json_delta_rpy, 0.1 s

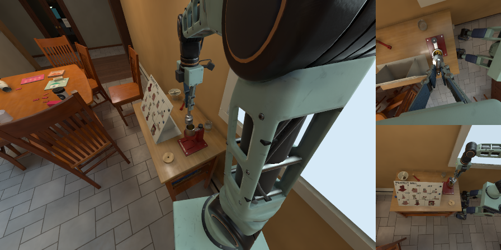R 445 59 337, -1 1 -100, -93 -37 1, 14. Base. Head -8 48. Camera -1 124 699, 66 -9 -74, -13 -99 0

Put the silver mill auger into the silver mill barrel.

{"arm": {"position": {"x": 0.4, "y": -0.6, "z": -4.7}, "grip": 0.05}}
